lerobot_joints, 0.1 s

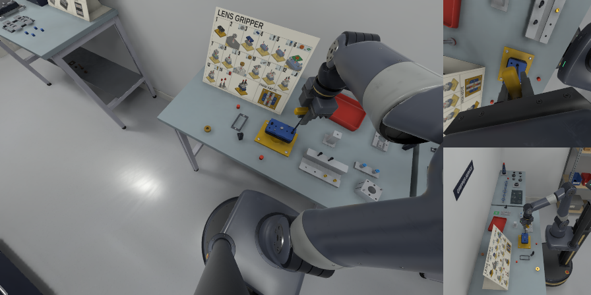R joints -19 13 95 0 72 76, 405 115 170, 1 -1 -100, -84 -55 0, 17. Torso joints 457. Base. Head 30 64. Camera -6 185 611, 38 22 -90, 50 -87 0
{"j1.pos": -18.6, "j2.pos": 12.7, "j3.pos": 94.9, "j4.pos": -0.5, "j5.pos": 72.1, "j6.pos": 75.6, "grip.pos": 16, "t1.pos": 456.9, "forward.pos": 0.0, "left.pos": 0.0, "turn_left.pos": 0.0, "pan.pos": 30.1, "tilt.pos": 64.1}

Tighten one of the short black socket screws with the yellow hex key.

{"j1.pos": -18.6, "j2.pos": 12.7, "j3.pos": 95.0, "j4.pos": -0.3, "j5.pos": 71.9, "j6.pos": 46.5, "grip.pos": 0, "t1.pos": 456.9, "forward.pos": 0.1, "left.pos": -0.1, "turn_left.pos": 0.0, "pan.pos": 30.0, "tilt.pos": 64.0}
